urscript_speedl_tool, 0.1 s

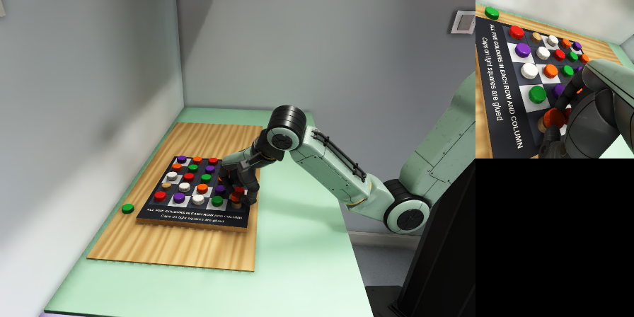R 5 481 665, 0 100 0, -62 0 79, 13, tips 22 33 128, 23 78 131, 8 53 81, -14 50 71. Base. Camera 527, 0 48 88, 100 -1 0

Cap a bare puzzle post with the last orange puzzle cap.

speedl(in_tool([-0.001, 0.000, 0.004, 0.00, 0.00, 0.00]), a=5)
rq_move(231)
set_thumb([0.000, 0.000, 0.000])
set_index([0.000, 0.000, 0.000])
set_middle([0.000, 0.000, 0.000])
set_ring([0.000, 0.000, 0.000])
set_base([0.000, 0.000, 0.00])
